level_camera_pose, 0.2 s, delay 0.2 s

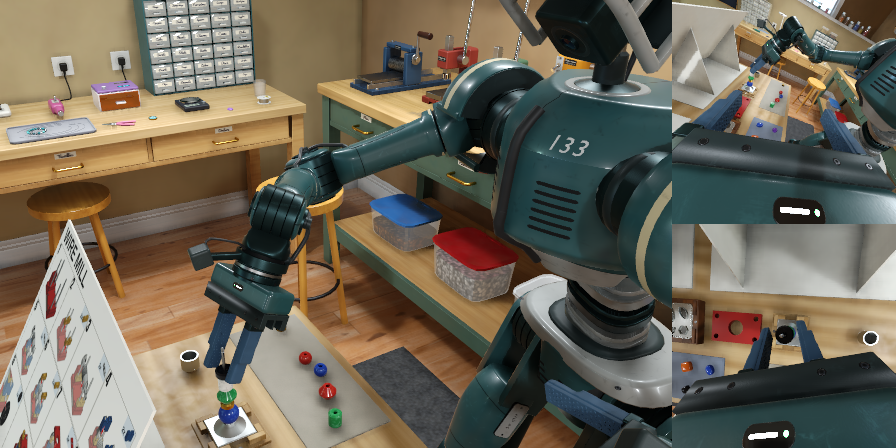R -142 516 633, -34 87 -36, -73 0 69, 35. L 147 384 387, -53 17 83, 82 -17 55, 110. Base. Camera 630, 0 44 90, 100 0 0
R464629408466587464427500569035 L537596347447517583582483555110 B500500500

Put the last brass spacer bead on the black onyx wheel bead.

R466628410466587464427500569036
